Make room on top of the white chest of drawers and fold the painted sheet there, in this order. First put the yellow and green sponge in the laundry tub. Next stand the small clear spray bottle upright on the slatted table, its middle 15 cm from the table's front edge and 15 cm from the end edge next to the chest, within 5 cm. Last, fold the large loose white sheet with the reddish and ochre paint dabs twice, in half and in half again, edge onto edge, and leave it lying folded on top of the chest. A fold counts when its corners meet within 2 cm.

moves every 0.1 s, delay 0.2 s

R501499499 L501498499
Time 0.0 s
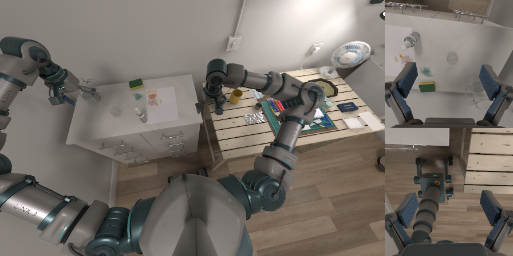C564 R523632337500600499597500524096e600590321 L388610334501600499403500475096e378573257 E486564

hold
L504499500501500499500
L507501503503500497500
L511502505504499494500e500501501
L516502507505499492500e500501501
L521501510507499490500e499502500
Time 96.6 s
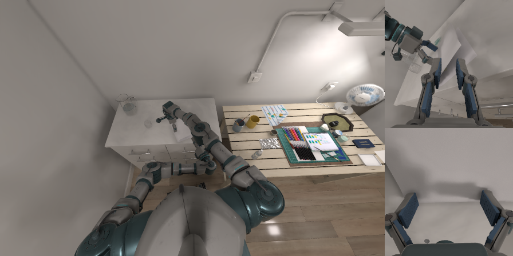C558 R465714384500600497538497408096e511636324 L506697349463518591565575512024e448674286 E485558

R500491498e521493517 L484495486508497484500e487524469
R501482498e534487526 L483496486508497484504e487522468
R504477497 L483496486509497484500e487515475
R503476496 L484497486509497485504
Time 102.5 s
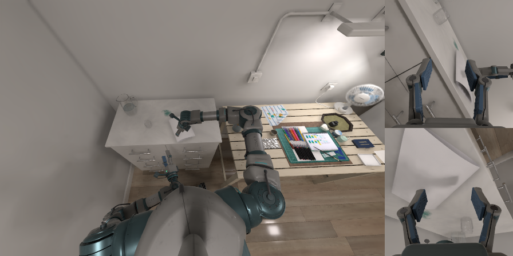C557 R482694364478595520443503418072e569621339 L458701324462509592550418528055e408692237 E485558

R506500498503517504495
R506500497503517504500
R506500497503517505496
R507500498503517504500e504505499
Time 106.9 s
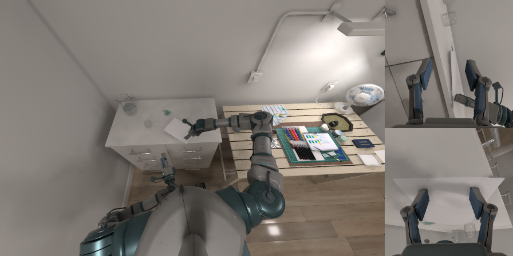C557 R495711366460590520452499412066e584626335 L453706321462507592524404517055e405691232 E485558

R502500499500484500500 L496503498503499493500
R500500498500484499500 L496503497503500494500
R499500498500484499500 L496502497503500494500
R498500497500484499500 L497502498503499493500
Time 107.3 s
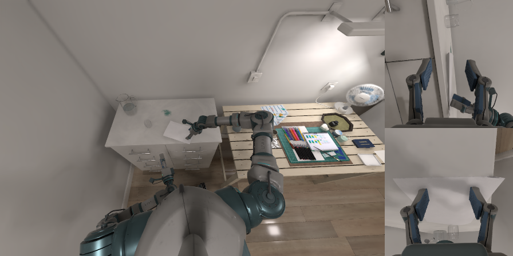C557 R495711367457590510474498403066e584624335 L451707321462507592514402513055e404691230 E485558

R498500497500484500500 L498502499504499494500
R497500496500484500500 L498501499504500494500
R496500496500484499500 L498501499503500494500
R494500495500483499500 L499503499502500495500
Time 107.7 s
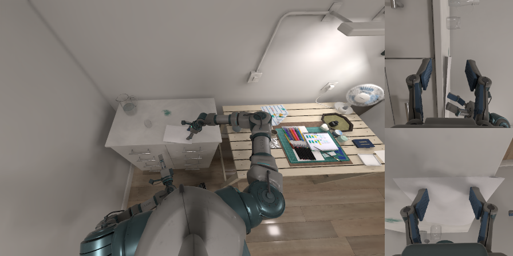C557 R494711366456590499498498400066e583626335 L450709320462505592504400508055e403691229 E485558

R494500495500484500500 L500505500501500497500
R493500494500484500500 L503504503
R492500494500484500500e485504503 L506503504
R493500495500487500500 L506502504
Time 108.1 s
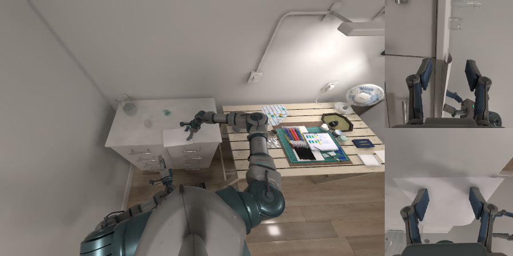C557 R492711364458590488525499403066e579629336 L450711321463505593498400505055e404691229 E485558

R495500495500491500500 L505501503
R498500496500495500500
hold
hold
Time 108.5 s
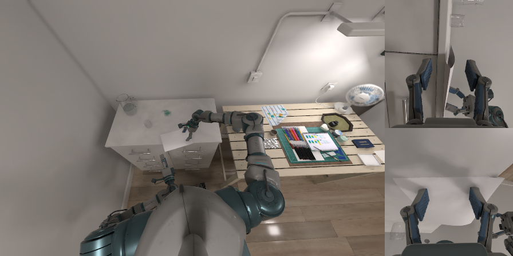C557 R490711363459590482538499407066e575630337 L452712322463506593498400505055e406692230 E485558

hold
hold
L501499508
L503499518501501500500e503501516
L505499528501502500500
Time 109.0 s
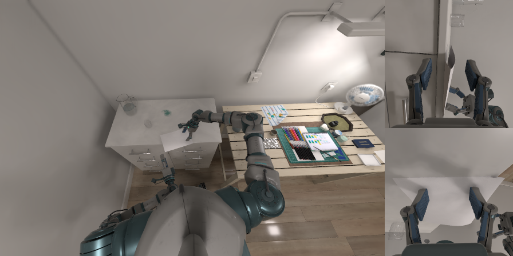C557 R490711363460590482538499408066e575630337 L452712323463506593498400505055e406692230 E485558

L506499533500503500500
L504499531
L503498526499502500495
L501498520
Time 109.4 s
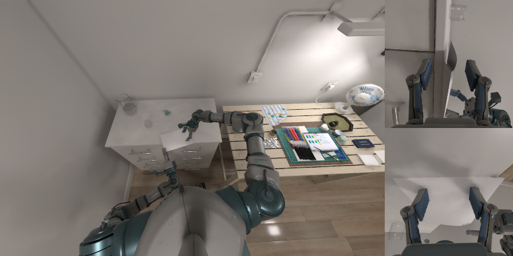C557 R490711363460590482538499408066e575630337 L454712336465505594499400504055e409692238 E485558

L499499515
L499499508
hold
L500499499
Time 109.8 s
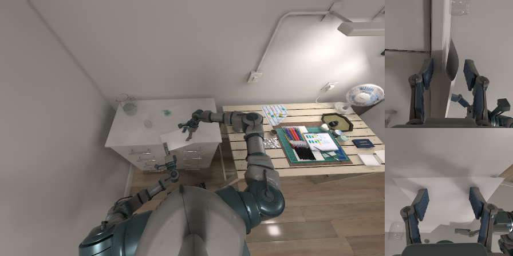C557 R490711363460590482538499408066e575630336 L454712344466505594499400505050e411692244 E485558

L499499499500500500460
L500499499500500500460
L500498499501500500460
L500499499501500500475
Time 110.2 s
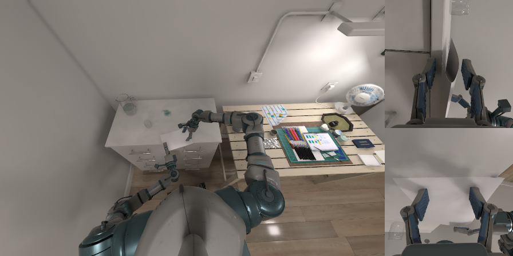C557 R490711363460590482538499408066e575630336 L454712344466506594499400505034e412692244 E485558

hold
hold
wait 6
R499499498
R500493498
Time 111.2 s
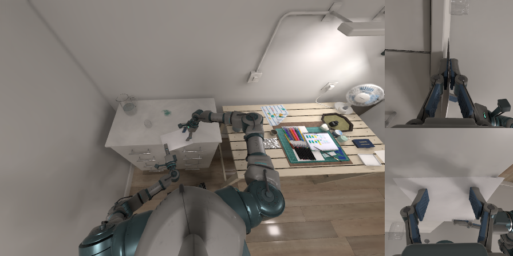C557 R490711363460590482538499408066e575630336 L454712344466505594499400505002e412692244 E485558

R500485498
R499480499
R499480499500500500494
R500487502498500503500
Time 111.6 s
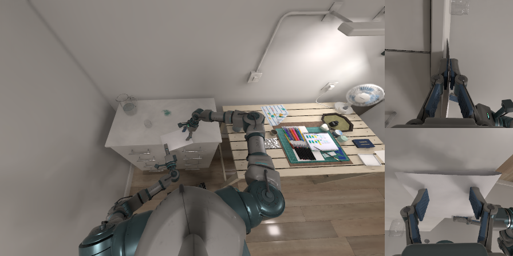C557 R490708362460590482538499408066e576629336 L454712344466505594499400505002e412692244 E485558

R501495505497500507483
R502499509496501511500
R502499512495502514486
R503499513494502515500 L500498499
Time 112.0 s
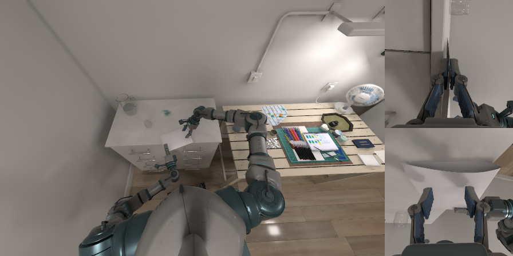C557 R490703365451585479538499408049e579630335 L454712344466505594499400505002e412692244 E485558

R503498514494501516486
R502498514494501516500
R502499512494502515492
R501500508496502512500
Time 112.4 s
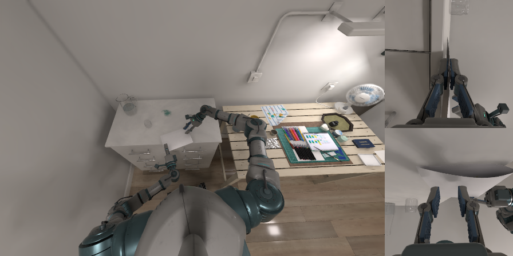C557 R491703371435571473536499407027e581637333 L454712344466505594499400505002e412692244 E485558

R500502505497501508500
R500507503
R500511501500500501500
R499512499
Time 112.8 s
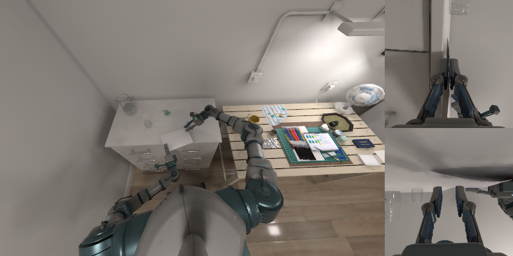C557 R492704375424558471535498406022e579645331 L454712344466505594499400505002e412692244 E485558

R500511499
R500506498
hold
hold
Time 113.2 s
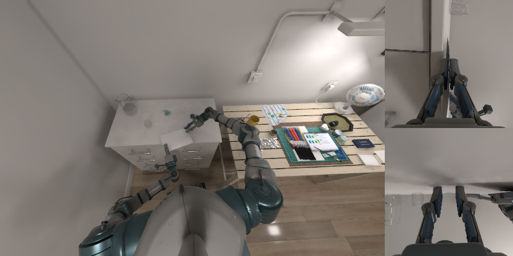C557 R492710376423557471535498406022e576648330 L454712344466505594499400505002e412692244 E485558

hold
hold
L498498499
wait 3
L500495499497500506500
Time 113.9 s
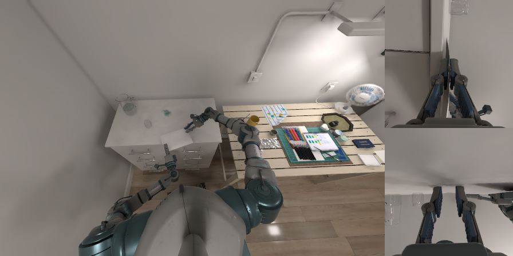C557 R492710376423557471535498406022e576649330 L454712344466505594499400505002e411692244 E485558

L500492499495500513500e496496507
L500490499494500516500
L500490500494501516500
L500491499494501517500
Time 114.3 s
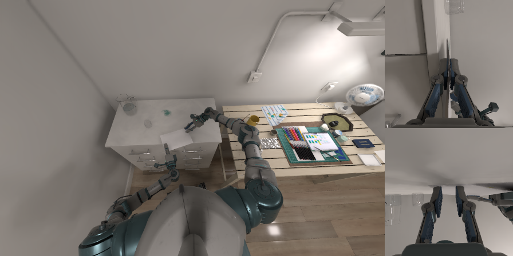C557 R492710376423557471535498406022e576649330 L454710344466505594511401509002e411692245 E485558

L500491499494500517500
L501490500493500517500
L501491500493501517500
R500499499 L501491499494501517500
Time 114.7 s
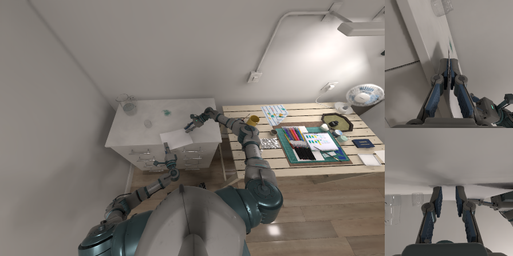C557 R492710376423557471535498406022e576649330 L455707344466506594536409519002e409690247 E485558

L502491500494501517500e497496510
L502491500493500518500e498495512
L502491500493500518500
L503491500494501518500
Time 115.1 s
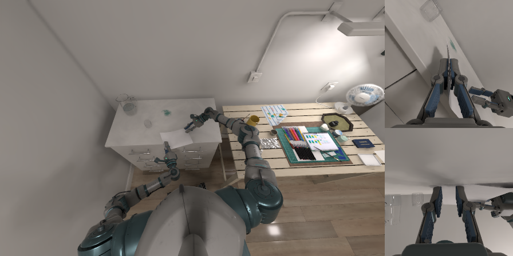C557 R492710376423557471535498406022e576649331 L456703345466506594559424526002e408689250 E485558

L503492500494501518500
L503492500493501518500
L504492501492501518500
L504492501492500518500
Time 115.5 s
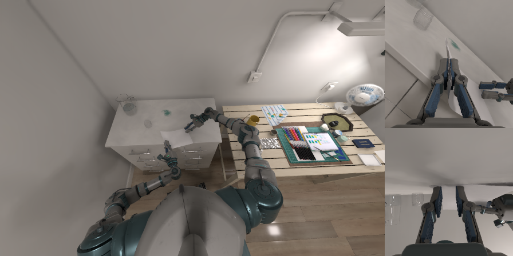C557 R492710376423557471535498406022e575649330 L457700345466505594578446532002e408687254 E485558

L505492501492500518500
L506492501492501518500e501494513
L506492502492502518500e501493514
R500499500 L506493502492501518500e502495513
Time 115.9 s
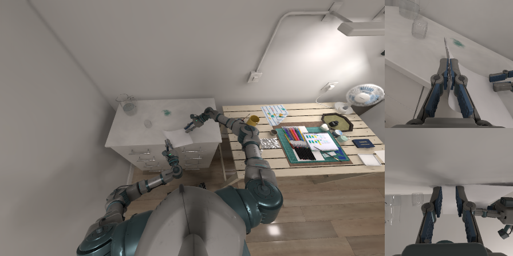C557 R492710376423557471535498406022e575649330 L460697346465507593589473536002e408686258 E485558

R499499500 L507494503492501517500
R499499501 L507495504492501517500
R498499503 L507496506492502518500
R498499504 L508497507492502518500
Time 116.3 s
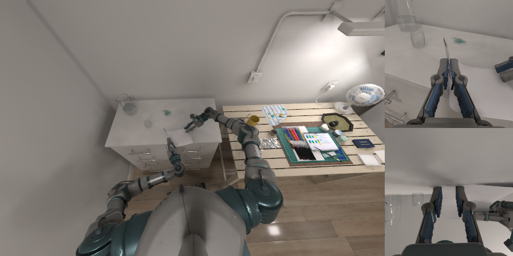C557 R492710376423557471535498406022e575649331 L463694348464509593593502536002e410684263 E485558

R498499504 L508497509492502517500
R497499505 L510497510493502517500
R496499506 L510497510493502516500
R496499506 L510497511492502516500
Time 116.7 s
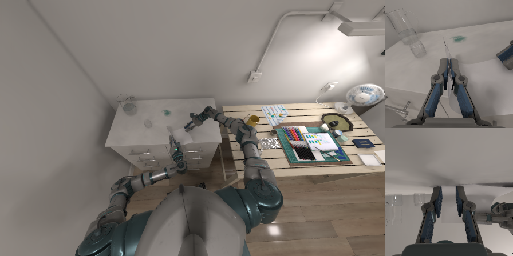C557 R491710378423557470535498406022e573649331 L467694352464510593590531531002e412681269 E485558

R496498506 L510497512492502516500
R497498507 L510496512493502516500
R496499507 L510497512493502516500
R496498506 L511498512493502516500
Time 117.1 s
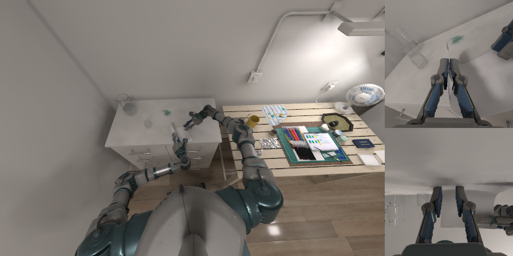C557 R490710381423557470535498406022e568649332 L471693357464511593579556524002e417679275 E485558

R496498506 L512499512493502515500e513489517
R496498506 L512500512492502515500
R496498505 L513501512492502515500
R497498504 L514502511493502514500
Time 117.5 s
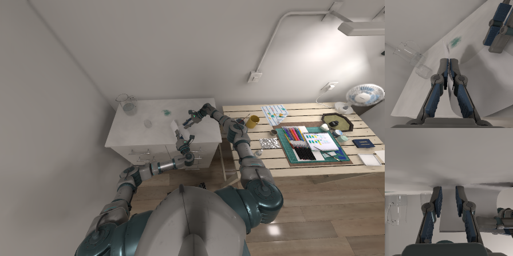C557 R488710385423557470535498406022e561648333 L477693363464512592564575515002e422675282 E485558

R497498504 L513501511494502513500
R497498503 L513502510494502512500
R497497501 L514502509494503512500
R498497499 L515503507494503511500
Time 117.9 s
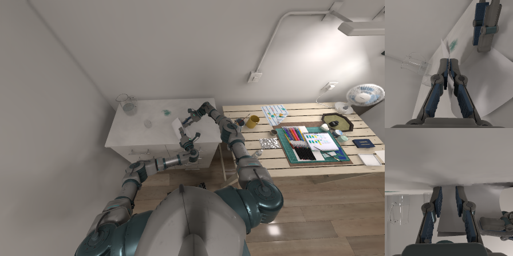C558 R487710388423557470535498406022e552648333 L482694369463513592546588506002e429671287 E485558

R499497498e481498498 L516503507494502511500
Re486499498 L515503506495501510500
L514504504495502509500
L513506503495502507500
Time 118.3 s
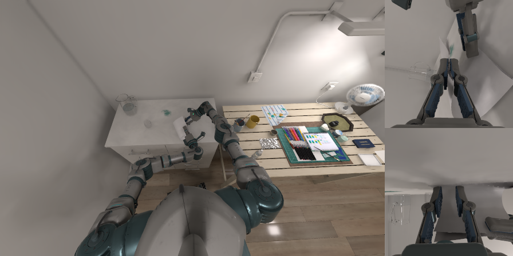C558 R487710389423557471535498406022e544647332 L489696372463515592530595497002e437669290 E485558

L512507503496501506500
L510507503497501506500
L508505502497501505500
L505503501498501502500
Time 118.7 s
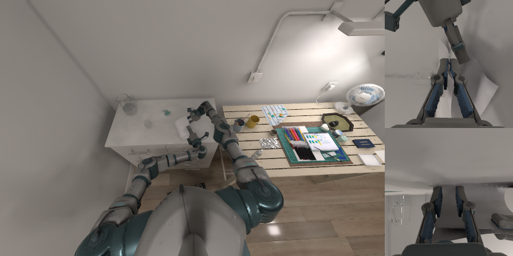C558 R486710389423557471535498406022e542647332 L495700375463516591518598490002e447668291 E485558

hold
hold
hold
hold
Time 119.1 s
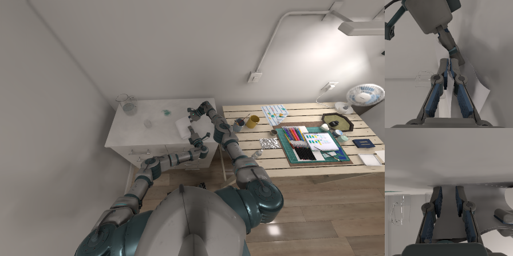C558 R486710389423557471535498406022e542647332 L497701375463517591516598488002e448667291 E485558

hold
R504493498502499496504e520496504
R509489500503499492505e535490507
R519488501505499488500e536485508
R525489504506500485500e529481507 L500498498
